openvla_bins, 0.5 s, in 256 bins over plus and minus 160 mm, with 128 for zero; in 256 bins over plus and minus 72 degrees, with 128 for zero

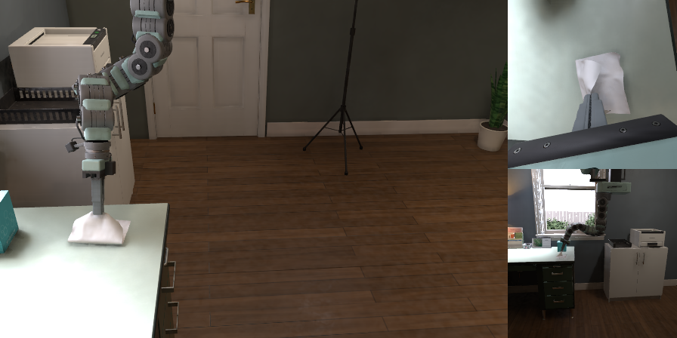R -430 113 1290, -3 99 13, -1 -13 99, 1. Base. Camera 1565, 2 -87 -49

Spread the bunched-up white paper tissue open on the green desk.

128 130 140 128 128 128 0 128 128 128
